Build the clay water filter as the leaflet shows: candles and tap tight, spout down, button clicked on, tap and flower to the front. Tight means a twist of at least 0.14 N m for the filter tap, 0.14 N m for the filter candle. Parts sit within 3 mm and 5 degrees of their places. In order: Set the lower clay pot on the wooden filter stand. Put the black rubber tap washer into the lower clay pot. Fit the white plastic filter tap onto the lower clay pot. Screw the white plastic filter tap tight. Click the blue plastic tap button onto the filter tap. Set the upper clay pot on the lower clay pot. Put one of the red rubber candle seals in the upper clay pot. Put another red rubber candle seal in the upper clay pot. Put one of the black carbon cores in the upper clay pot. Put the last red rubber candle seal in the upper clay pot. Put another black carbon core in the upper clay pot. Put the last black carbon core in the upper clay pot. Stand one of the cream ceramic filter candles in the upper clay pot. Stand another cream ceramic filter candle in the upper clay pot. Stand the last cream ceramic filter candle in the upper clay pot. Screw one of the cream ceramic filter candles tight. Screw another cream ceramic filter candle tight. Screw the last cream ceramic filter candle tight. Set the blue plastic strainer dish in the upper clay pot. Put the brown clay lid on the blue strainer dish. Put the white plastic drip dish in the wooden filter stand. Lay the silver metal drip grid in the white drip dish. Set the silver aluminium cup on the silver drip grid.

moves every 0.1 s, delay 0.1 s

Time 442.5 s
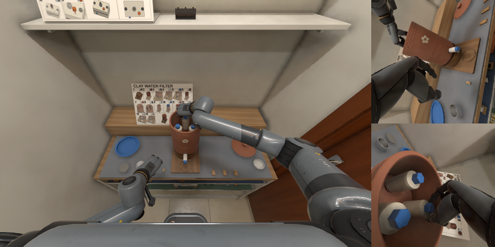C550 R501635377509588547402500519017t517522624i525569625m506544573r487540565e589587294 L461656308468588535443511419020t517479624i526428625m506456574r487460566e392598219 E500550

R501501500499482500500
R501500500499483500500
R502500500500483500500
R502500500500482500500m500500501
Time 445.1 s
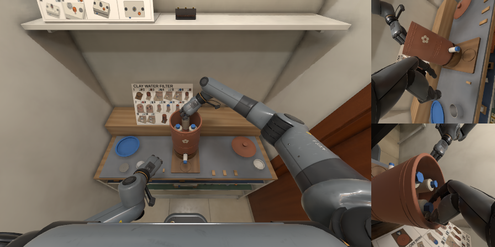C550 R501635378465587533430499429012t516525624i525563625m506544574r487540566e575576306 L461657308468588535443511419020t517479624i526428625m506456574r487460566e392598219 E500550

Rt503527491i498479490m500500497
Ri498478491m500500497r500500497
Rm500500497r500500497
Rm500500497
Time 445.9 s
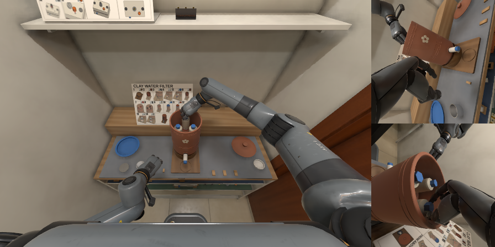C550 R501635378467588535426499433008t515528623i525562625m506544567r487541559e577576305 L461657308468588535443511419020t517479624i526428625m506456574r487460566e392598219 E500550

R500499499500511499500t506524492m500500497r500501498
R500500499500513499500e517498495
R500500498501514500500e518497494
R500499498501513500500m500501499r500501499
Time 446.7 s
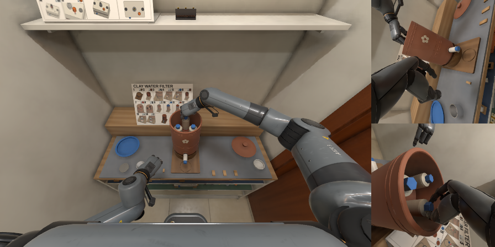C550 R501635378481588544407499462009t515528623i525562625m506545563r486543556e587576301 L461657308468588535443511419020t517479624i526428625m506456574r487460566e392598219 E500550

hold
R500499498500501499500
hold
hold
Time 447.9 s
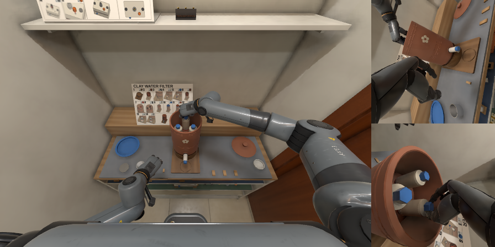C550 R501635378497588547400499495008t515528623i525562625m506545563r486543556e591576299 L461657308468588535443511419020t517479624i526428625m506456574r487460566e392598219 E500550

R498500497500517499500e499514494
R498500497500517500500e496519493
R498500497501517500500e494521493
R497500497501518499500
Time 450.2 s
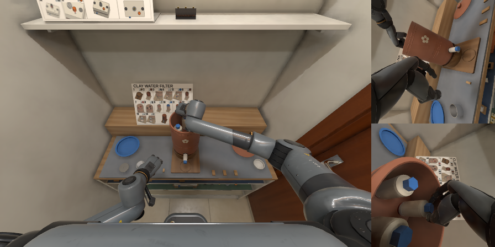C550 R501635377525588540416499555018t515522624i525568625m506545563r486543556e582593294 L461656308468588535443511419020t517479624i526428625m506456574r487460566e392598219 E500550

hold
hold
hold
R501500500500497500500t500501500
R501500501500494500500
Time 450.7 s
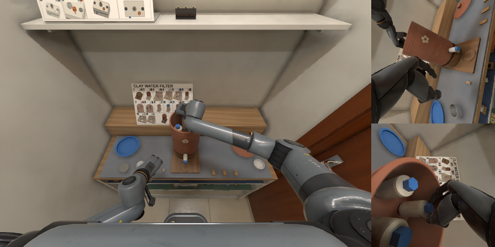C550 R501635377525588540415499553018t516521623i525568625m506545563r486543556e583592294 L461656308468588535443511419020t517479624i526428625m506456574r487460566e392598219 E500550

R501500501500491500500
R502500500500488500500
R503500500500485500500
R502500500500483500500t500501501m500499504r500499503
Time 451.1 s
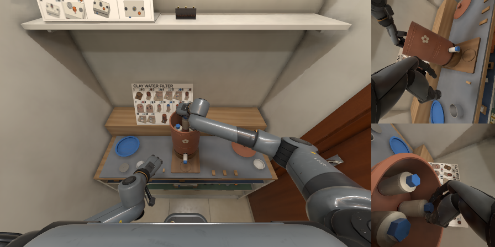C550 R501635377518588544407500538018t516522623i525568625m506545563r486543556e587588295 L461656308468588535443511419020t517479624i526428625m506456574r487460566e392598219 E500550

R501500500500483500500i500501500m500500506r500499505
R501501499500483500500t501501501m500500506r500500506
R501499500500482500500m500500506r500499506
R501499500499482500500m500500505r500499505
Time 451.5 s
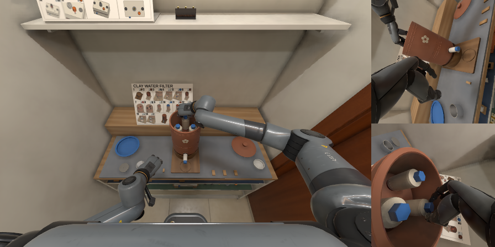C550 R501635378505588548401500511017t517523624i525569625m506544570r487542563e591580298 L461656308468588535443511419020t517479624i526428625m506456574r487460566e392598219 E500550

R501500499499483500500m500500504r500499504
R501500499500483500500
R502500500500483500500
R501500500499482500500m500500501
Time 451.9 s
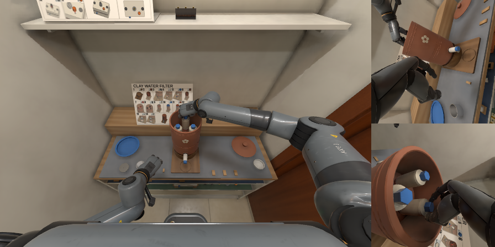C550 R502635378493587548401500485017t517523624i525569625m506544574r487541566e591571301 L461656308468588535443511419020t517479624i526428625m506456574r487460566e392598219 E500550

R501500499499482500500
R501500499499482500500
R500500499499482500500e488503505
R500499500500482500500e486502506
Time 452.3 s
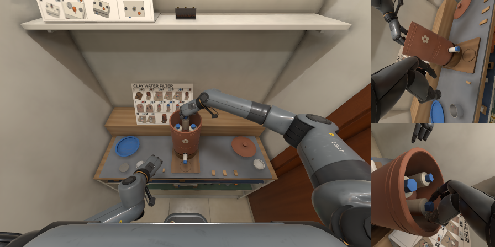C550 R501635378480588543409500459017t517523624i525569625m506544575r487541566e587572303 L461656308468588535443511419020t517479624i526428625m506456574r487460566e392598219 E500550

R500499500500482500500e484503506
R501500500500483500500e482502507
R501500500500485500500
R501500500500487500500
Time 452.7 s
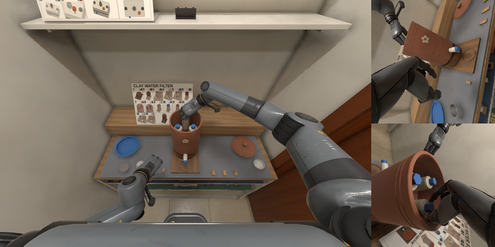C550 R501635378469587537422499437017t517523624i525569625m506544575r487541567e580573305 L461656308468588535443511419020t517479624i526428625m506456574r487460566e392598219 E500550

R500500500500490500500
R500500500500493500500
R500500499
hold
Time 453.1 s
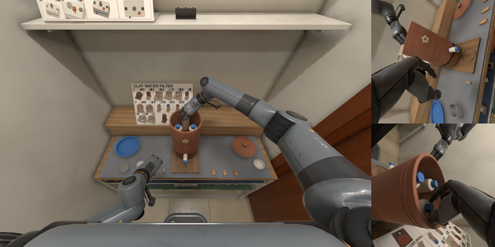C550 R501635377465587533430499428017t517523624i525569625m506544575r487541567e576573307 L461656308468588535443511419020t517479624i526428625m506456574r487460566e392598219 E500550

R501500500500500499500
hold
Rt500504500i500497500
Rt500506500i500495500
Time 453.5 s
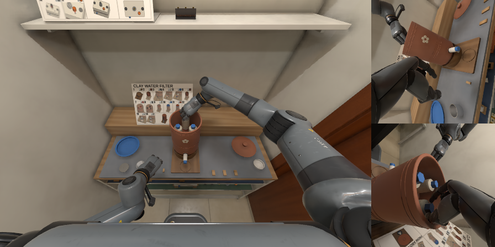C550 R501635377465588533430500428016t517524624i525568625m506544575r487541567e575573307 L461656308468588535443511419020t517479624i526428625m506456574r487460566e392598219 E500550

Rt500506500
Rt500501500i500495500
Rt500502499i500499500
Rt501511497i499491497m500500499r500500499
Rt502520494i499484494m500500497r500500497
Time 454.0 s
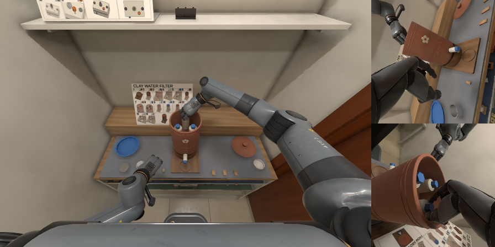C550 R501635377465588533430500429010t516527624i525564625m506544574r487541566e575573307 L461656308468588535443511419020t517479624i526428625m506456574r487460566e392598219 E500550

Rt502522494i498481493
Rt503522493m500500497r500500497
Rt503523493i498479492m500500497r500500497
R500499499500500500500t503524492i498478491m500500497
R499499499500502500500m500500497r500500497
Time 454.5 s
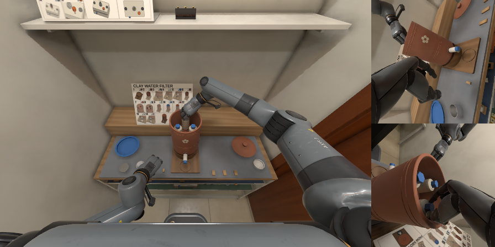C550 R501635377465588533430499429009t516528624i525563625m506544570r487541562e575573307 L461656308468588535443511419020t517479624i526428625m506456574r487460566e392598219 E500550

R499499500500505500500m500500497r500500497
R499499500501509500500
R499499500501513499500t504524492m500500497r500501497
R499499500501515499500
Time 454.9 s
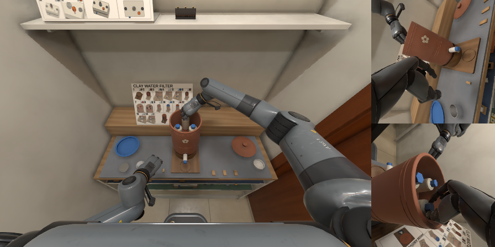C550 R501635377469588536423499436008t516529624i525563625m506544567r487541559e580574305 L461656308468588535443511419020t517479624i526428625m506456574r487460566e391598219 E500550

R499500501501517500500e518495494
R499500501500518500500m500501498r500501499
R499500501500517500500
R499500501501517499500
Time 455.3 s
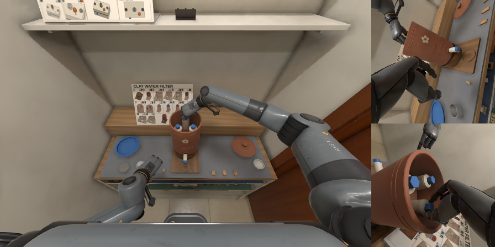C550 R501635378479588543409499458009t516529623i525563625m506545564r487542557e587572303 L461657308468588535443511419020t517479624i526428625m506456574r487460566e392598219 E500550

R499500502501518499500
R499500502501518500500
R499500502500517500500
R499500502500517500500e504496499
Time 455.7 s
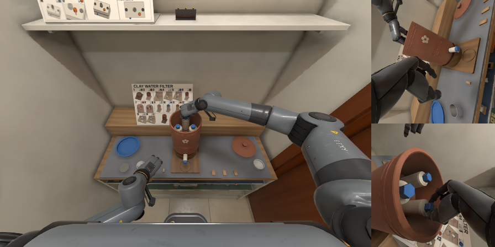C550 R501635378492588547401499484009t516529623i525563625m506545564r486542556e591569302 L461657308468588535443511419020t517479624i526428625m506456574r487460566e392598220 E500550

R499500502500517499500
R499500502500517499500
R499500503501518500500
R499500503501518500500
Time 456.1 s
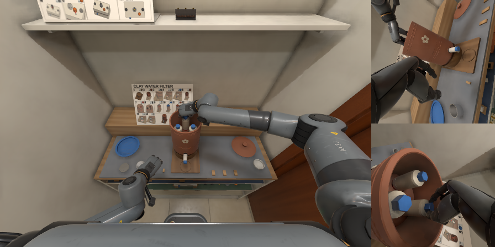C550 R501635377504588547400499510009t516529623i525563625m506545564r486542556e592575300 L461657308468588535443511419020t517479624i526428625m506456574r487460566e392598219 E500550

R499500503501518499500
R499500503500518499500
R500500503500518499500
R500499503501517499500
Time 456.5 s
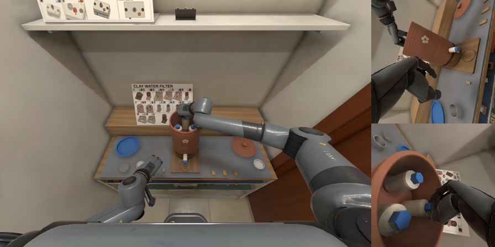C550 R501635377516588544407499536009t516529623i525563624m506545564r486542556e588584297 L461657308468588535443511419020t517479624i526428625m506456574r487460566e392598220 E500550

R500499503501514500500
R501500503500511500500
R501499503500508499500
hold
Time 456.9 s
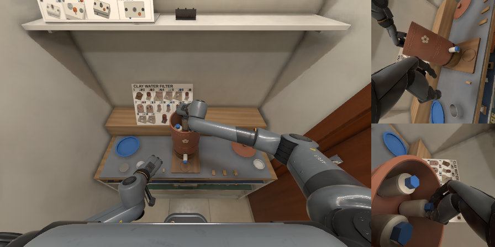C550 R501635377524588541415499553009t516529623i525563624m506545564r486542556e585588296 L461657308468588535443511419020t517479624i526428625m506456574r487460566e392598219 E500550

hold
Rt505524492
Rt504518495i499484494
Rt501506499i499494499
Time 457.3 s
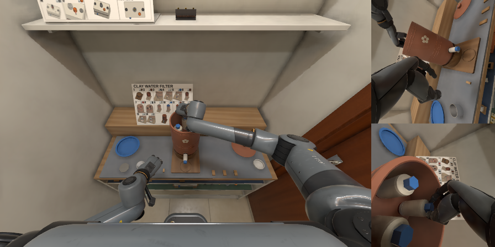C550 R501635377525588540416499555009t516529624i525563624m506545564r486542556e584588296 L461657308468588535443511419020t517479624i526428625m506456574r487460566e392598219 E500550

Rt499500500i500501500
Rt499499500i500501500
Rt499499500i500502500
Rt500498500i500502500
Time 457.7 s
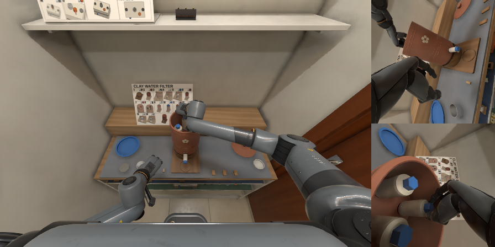C550 R501635378525588541416499555012t516526624i525564625m506545564r486542556e584588296 L461657308468588535443511419020t517479624i526428625m506456574r487460566e392598219 E500550

R501501500t500496500i500504500
Rt500497499
Ri500502500m500499502r500499502
Rt501500500m500499506r500499505
